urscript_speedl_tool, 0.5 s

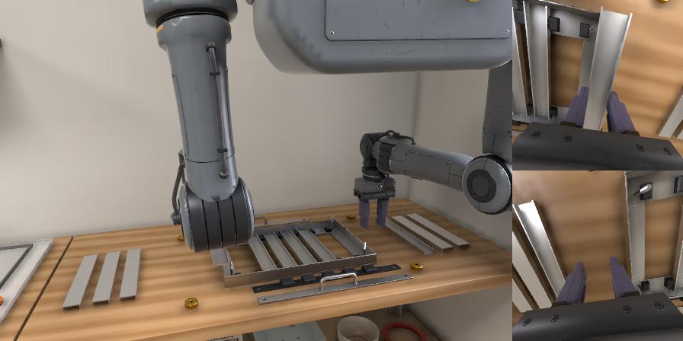R 305 401 938, 0 100 0, -97 0 -24, 40. L -113 387 835, 1 100 0, -97 1 -24, 33. Base. Camera 458, -1 26 97, 100 3 0

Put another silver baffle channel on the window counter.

speedl(in_tool([0.004, 0.241, 0.000, 0.00, 0.00, 0.00]), a=5) # right
rq_move(146) # right
speedl(in_tool([-0.002, 0.236, 0.028, 0.00, 0.00, 0.00]), a=5) # left
rq_move(189) # left
set_base([0.000, 0.000, 0.000])
